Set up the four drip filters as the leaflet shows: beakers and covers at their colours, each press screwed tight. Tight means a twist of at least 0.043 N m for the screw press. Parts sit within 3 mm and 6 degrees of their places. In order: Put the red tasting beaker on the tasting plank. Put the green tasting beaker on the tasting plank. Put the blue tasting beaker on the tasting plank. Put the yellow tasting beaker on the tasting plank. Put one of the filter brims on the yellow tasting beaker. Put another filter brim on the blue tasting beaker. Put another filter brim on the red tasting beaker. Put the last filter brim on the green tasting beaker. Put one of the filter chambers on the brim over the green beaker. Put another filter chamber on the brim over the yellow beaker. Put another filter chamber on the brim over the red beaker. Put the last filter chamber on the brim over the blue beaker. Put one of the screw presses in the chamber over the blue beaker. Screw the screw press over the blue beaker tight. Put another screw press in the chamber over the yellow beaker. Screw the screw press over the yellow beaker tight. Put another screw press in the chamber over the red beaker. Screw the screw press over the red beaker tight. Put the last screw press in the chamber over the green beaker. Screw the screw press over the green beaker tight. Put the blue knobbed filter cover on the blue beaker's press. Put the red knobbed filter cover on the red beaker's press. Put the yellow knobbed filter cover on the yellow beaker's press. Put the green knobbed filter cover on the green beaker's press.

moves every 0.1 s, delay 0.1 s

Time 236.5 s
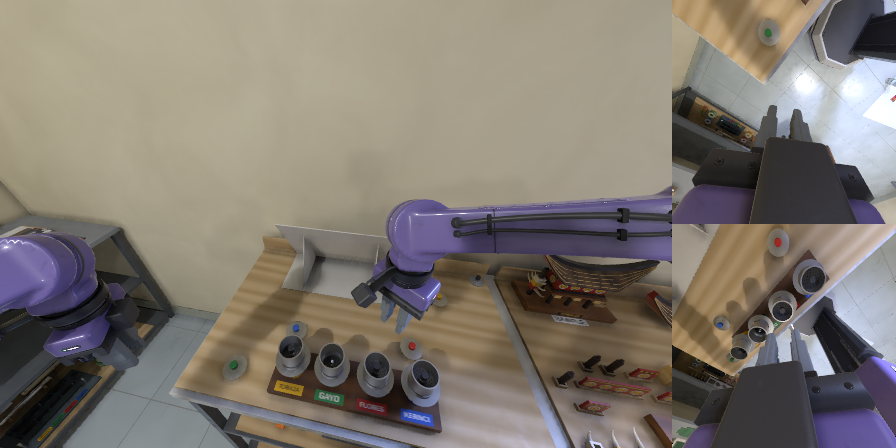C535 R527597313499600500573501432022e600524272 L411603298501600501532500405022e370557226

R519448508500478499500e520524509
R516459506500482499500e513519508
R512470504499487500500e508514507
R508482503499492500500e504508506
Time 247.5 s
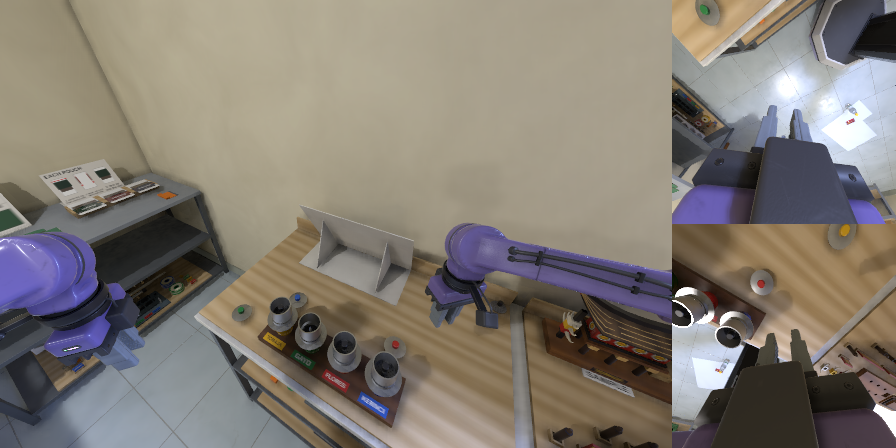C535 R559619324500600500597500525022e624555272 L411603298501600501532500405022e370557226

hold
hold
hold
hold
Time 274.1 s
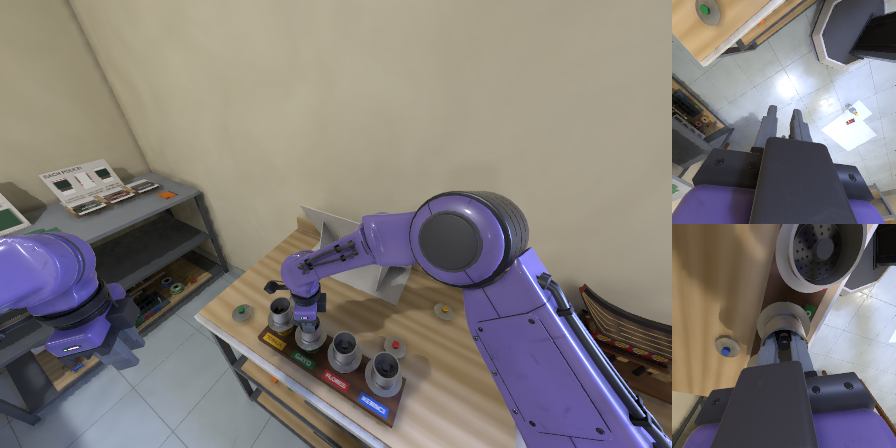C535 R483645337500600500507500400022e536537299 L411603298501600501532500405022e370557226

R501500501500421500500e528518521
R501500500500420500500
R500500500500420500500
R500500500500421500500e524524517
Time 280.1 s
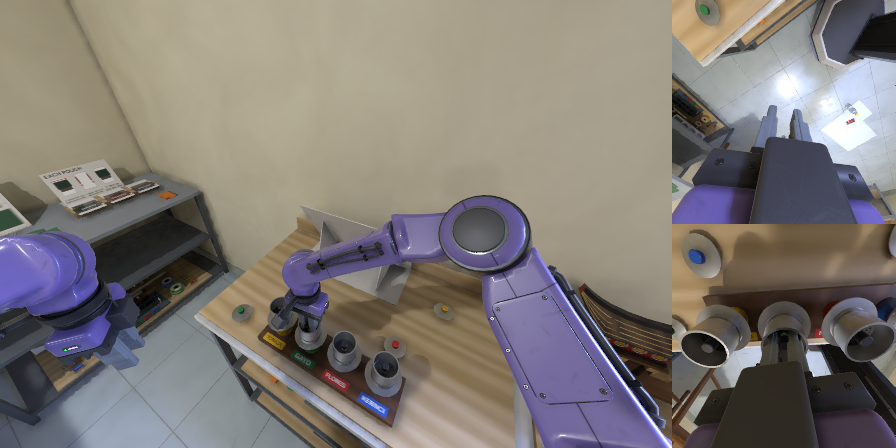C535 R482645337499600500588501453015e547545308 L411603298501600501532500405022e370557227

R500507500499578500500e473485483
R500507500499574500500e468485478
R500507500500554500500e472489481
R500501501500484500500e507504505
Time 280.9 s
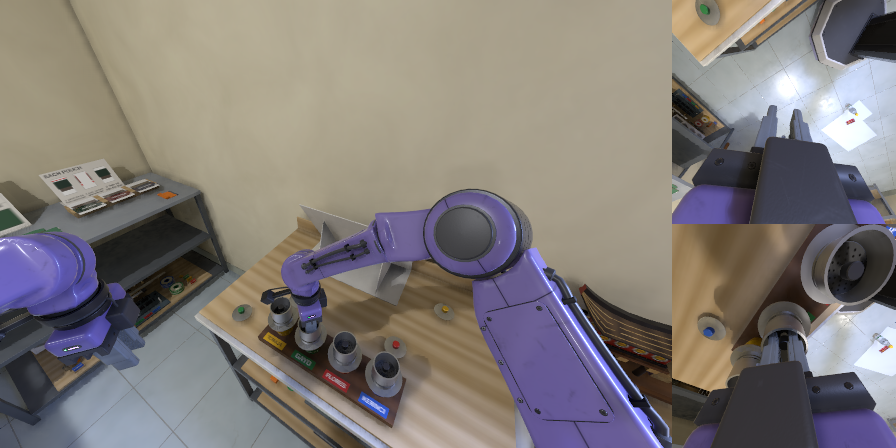C535 R482645337499600500535500406015e541540302 L411603298501600501532500405022e370557226

hold
R500501500500500500514
R500501500500500500507
hold
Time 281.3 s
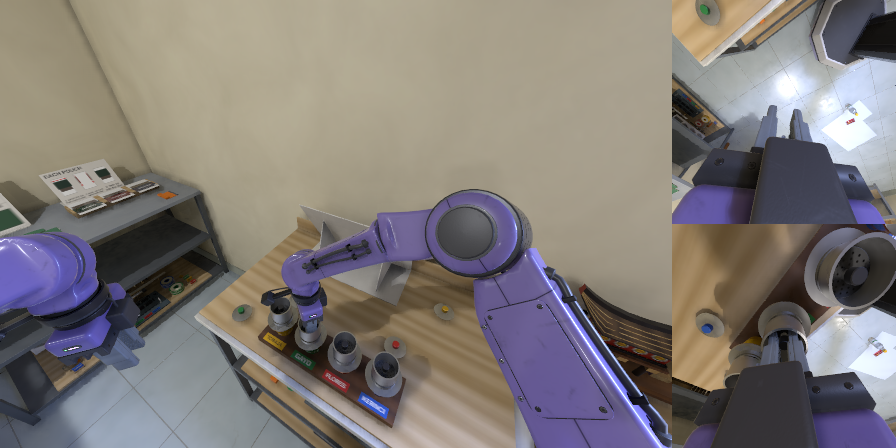C535 R482645337499600500538501407016e541540303 L411603298501600501532500405022e370557226

hold
hold
hold
R500488501
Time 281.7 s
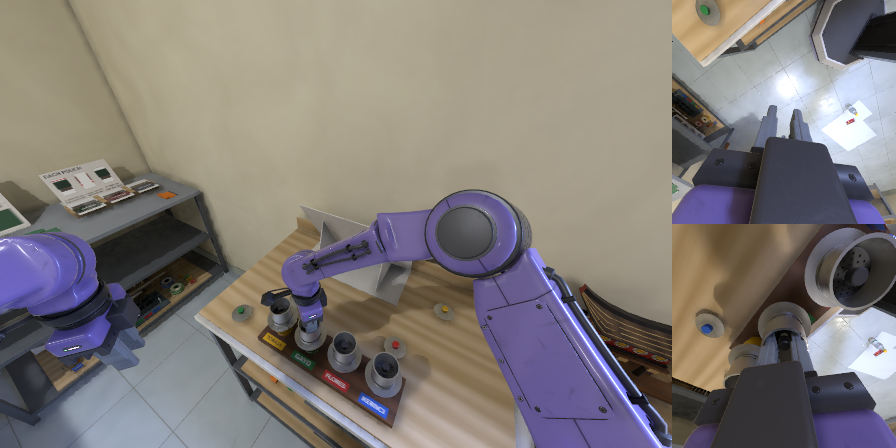C535 R482645337499600500538501407022e541540303 L411603298501600501532500405022e370557226

R499475504
R495465513499504504500
R489464523497508508500
R484476536496512512500
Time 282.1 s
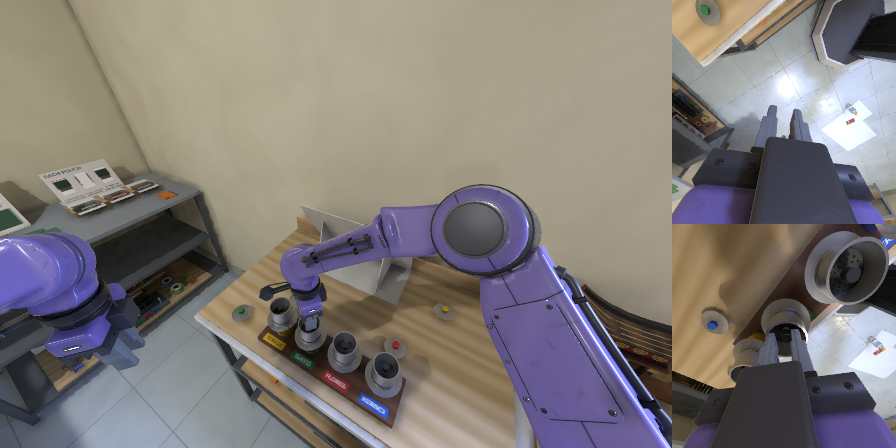C535 R482640338499600500537501407022e542538302 L411603298501600501532500405022e370557226

R480490547495514514500e506528519
R478504555496516515500e501540523
R476511558497516516521e496547523
R476518557498517516500e493551520
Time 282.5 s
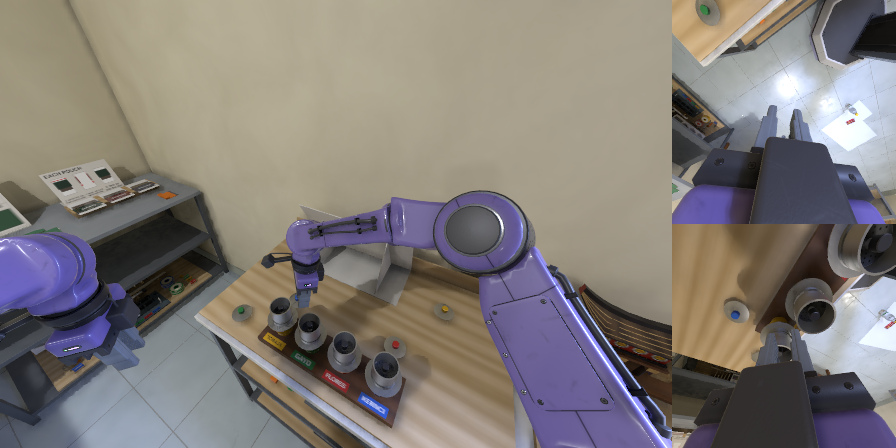C535 R476634351485599497524500403022e545544306 L411603298501600501532500405022e370557226

R477523554499517517500
R479532549500517517500
R482540543500516517500
R485544533501515515500
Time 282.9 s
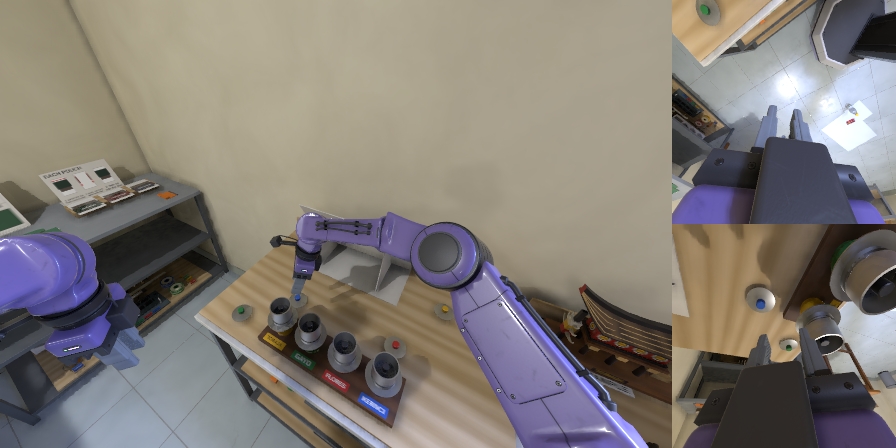C535 R469640369467594498506500400043e542561312 L411603298501600501532500405022e370557226

R489544523501514513500
R492536513502511510500
R496527507502508508500
hold
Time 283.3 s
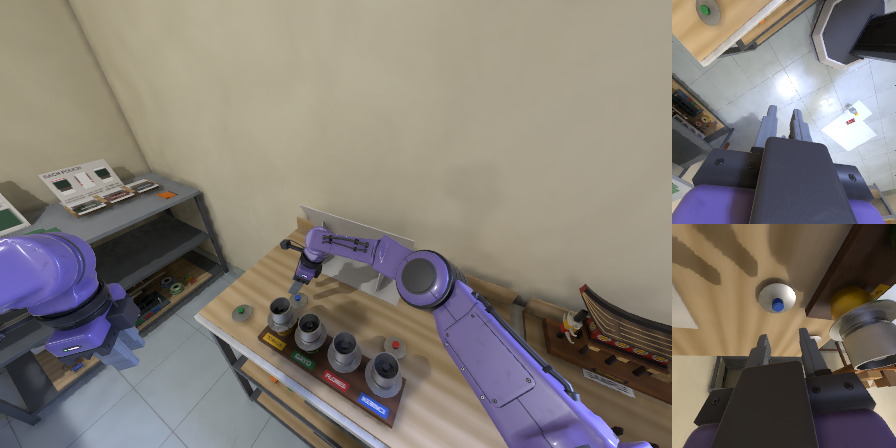C535 R465653378454589504490500400043e540575313 L411603298501600501532500405022e370557226

R499508502
hold
R500501500
hold
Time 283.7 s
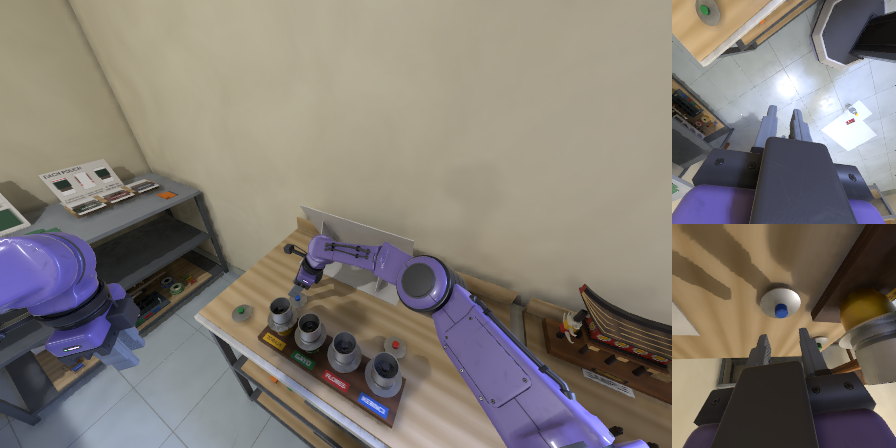C535 R465657379450587507487500401043e541578314 L411603298501600501532500405022e370557226

hold
hold
R501511500
R502521499
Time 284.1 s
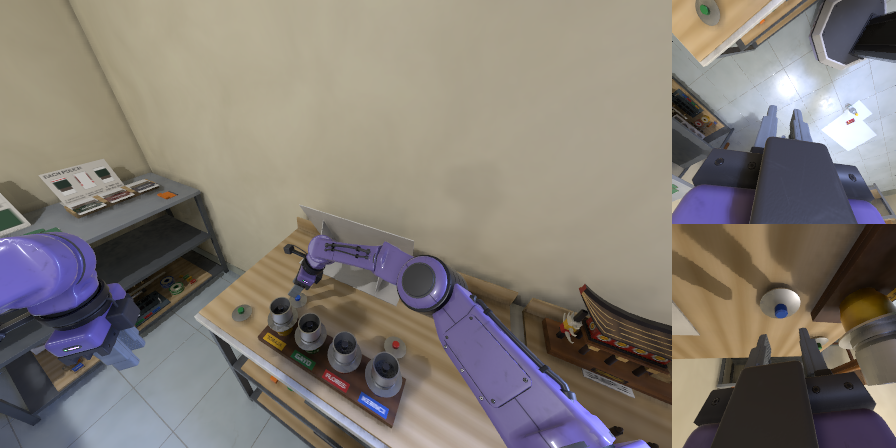C535 R465657379450586507487501401043e541577314 L411603298501600501532500405022e370557226

R502530498
R501529498
R500522499
R500513499500500500465
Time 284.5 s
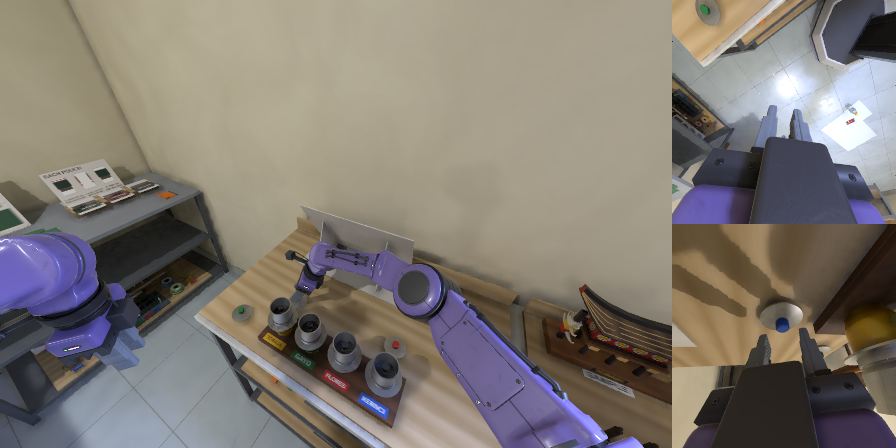C535 R465665378450587507487500401043e540583313 L411603298501600501532500405022e370557226

hold
R500502499500499500500
hold
R500501500500499500500
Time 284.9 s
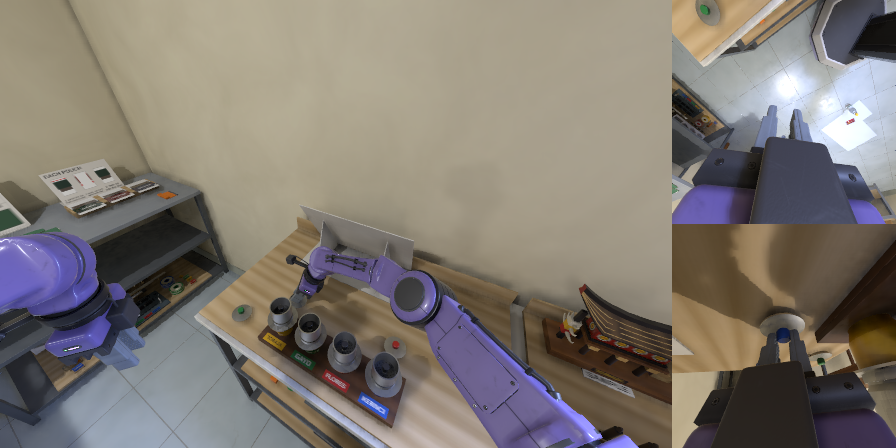C535 R465668378450587507487501401019e539585313 L411603298501600501532500405022e370557226

hold
hold
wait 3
R500487500500499500500
R500471500500497500500
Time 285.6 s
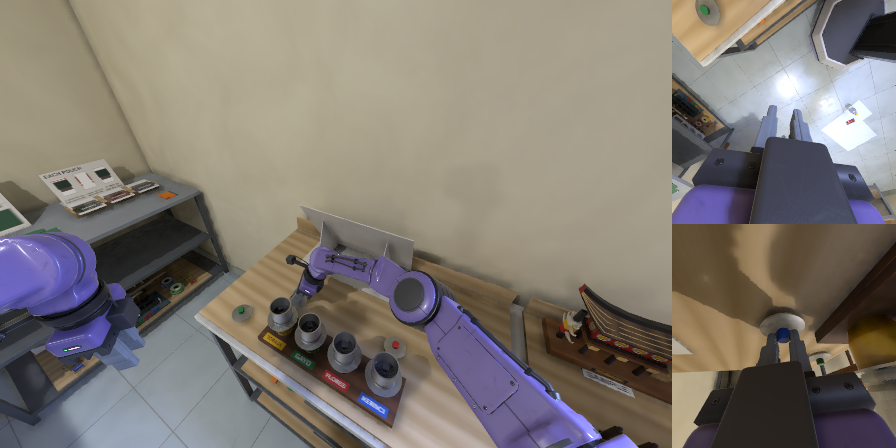C535 R465668378450587507488501401019e539586313 L411603298501600501532500405022e370557226

R502450499500492500500
R505437496500487500500e516463505
R508431491500484500500e522461504
R512429486500482500500
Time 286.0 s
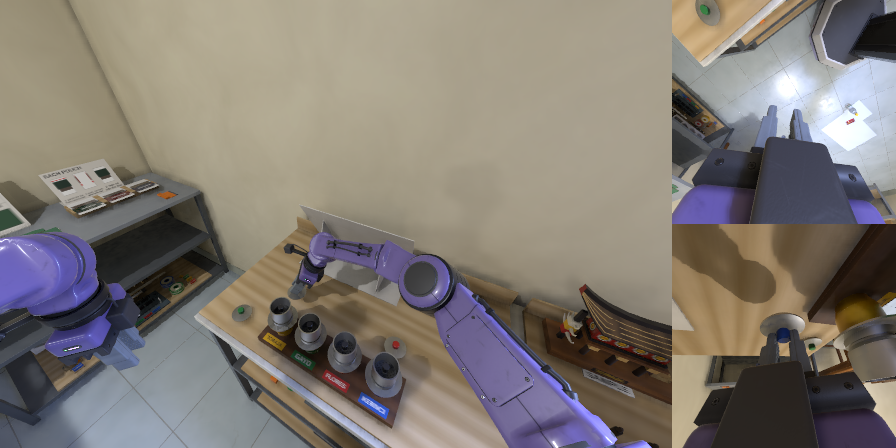C535 R466653378450587503496501400019e542577314 L411603298501600501532500405022e370557226

R518431478499481500500
R525436470499481500500
R533447460499481500500
R540459452499481500500
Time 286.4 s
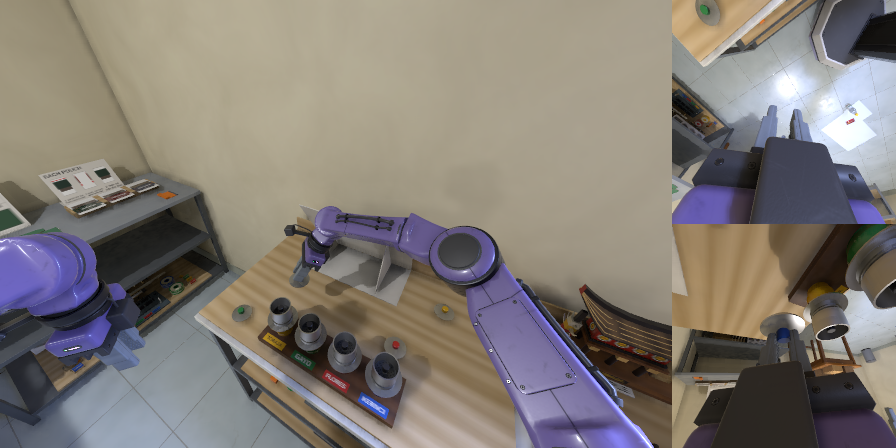C535 R472632371450587493516502401019e551563314 L411603298501600500532500405022e370557226

R545474447499480500500
R549485445499480500500e558477486
R551494443499480500500e558484484
R552498442499481499500e558489481
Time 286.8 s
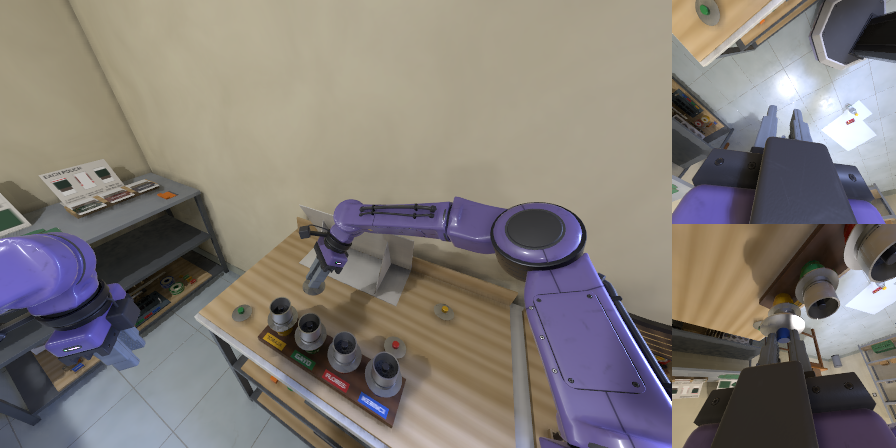C535 R485624355453586484536502407019e568550311 L411603298501600501532500405022e370557226

R552499441499481499500
R552499442499481499500
R552499443499481499500
R551499444499481500500e549501473
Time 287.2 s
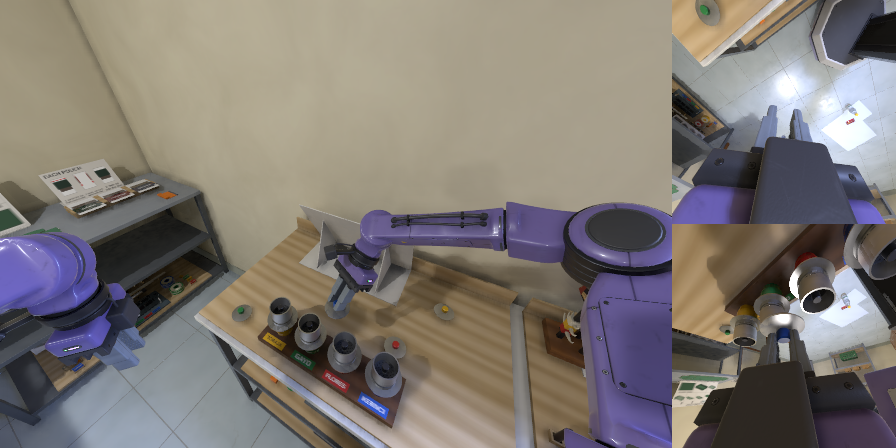C535 R501623337457587475554502416019e586547304 L411603298501600501532500405022e370557226

R552503444499481500500e549507471
R552507445499481500500e547512471
R548515449499482499500e541515473
R541520456499483499500
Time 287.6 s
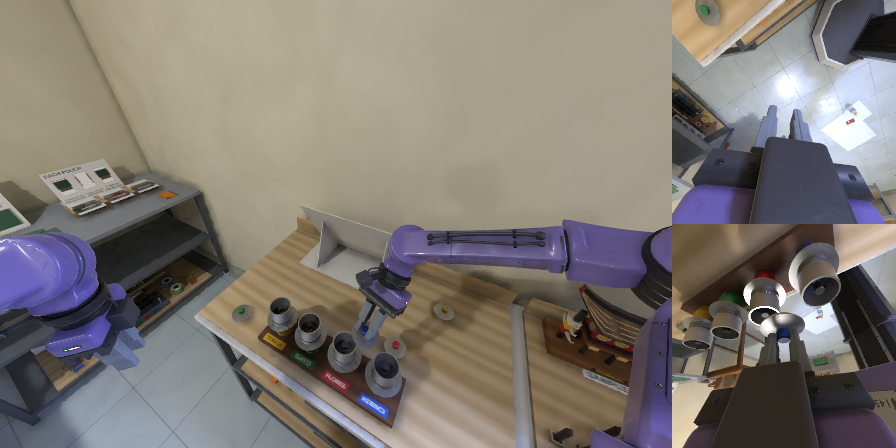C535 R518624319463587467569502428019e603548295 L411603298501600501532500405022e370557226

R529523469499487499500
R518522482499490499500
R509516492
hold
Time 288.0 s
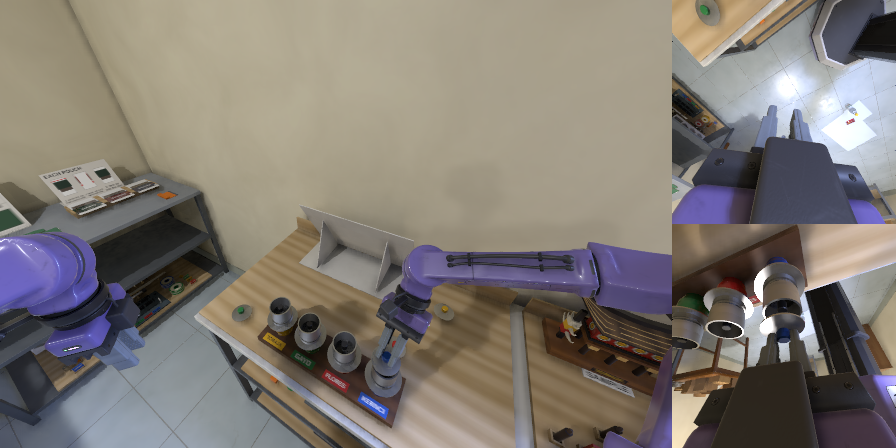C535 R527631310469586461579501439019e611552290 L411603298501600501532500405022e370557226

hold
hold
R500500500
hold
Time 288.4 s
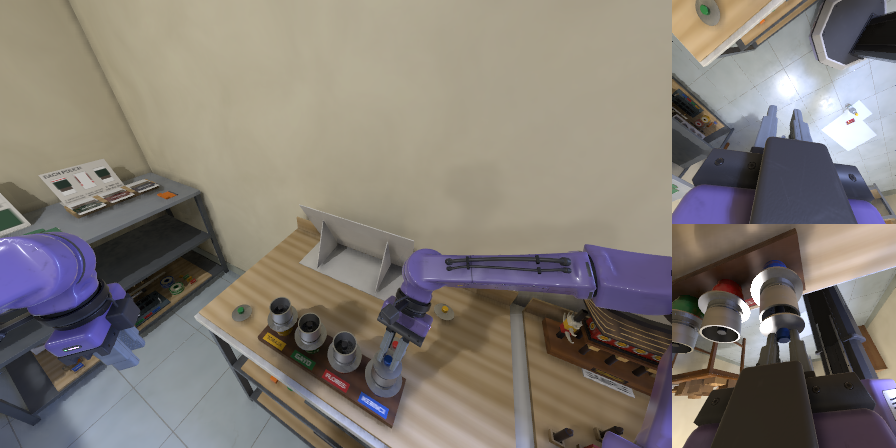C535 R527632309469587460580501440019e611553290 L411603298501600501532500405022e370557226

R499499501502500499500
R499498501505500498500
R499498500507500497500
R499498500507500497500
R499499500505500497500
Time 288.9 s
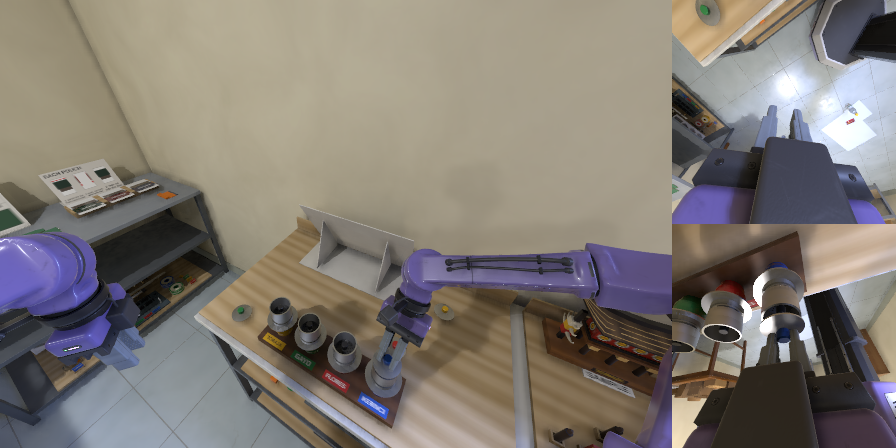C535 R527632309471588464580502440019e611552290 L411603298501600501532500405022e370557226

hold
hold
hold
hold
